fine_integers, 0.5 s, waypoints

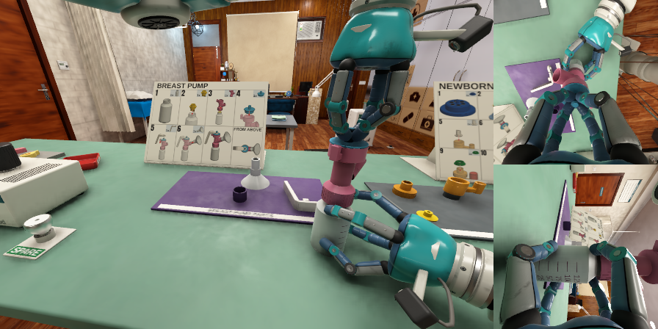R 438 80 56, 18 98 -5, 70 -9 71, 64, tips 0 -43 122, 35 0 123, 0 35 123, -41 0 122. L 438 87 195, -2 2 -100, -43 -90 -1, 6, tips 0 9 122, 10 0 122, 0 -11 122, -10 0 122. Base. Head 36 23. Camera 152 54 255, 75 53 -39, 58 -81 0
43825,7966,5585,-9420,-17910,-18332,6407,0,-4288,12231,3524,0,12281,0,3459,12284,-4129,0,12228,43807,8708,19545,-30509,6944,291,612,0,889,12218,1003,0,12175,0,-1063,12238,-989,0,12209,0,0,0,6201,4013

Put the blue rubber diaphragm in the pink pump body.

43836,7940,5514,-9417,-17887,-18345,4922,0,-2936,12025,1221,600,11579,800,1257,11484,-2235,800,11826,43798,8594,19359,-30510,6944,295,865,0,1116,12222,1191,0,12193,0,-1255,12253,-1216,0,12219,1,-1,3,6180,4011
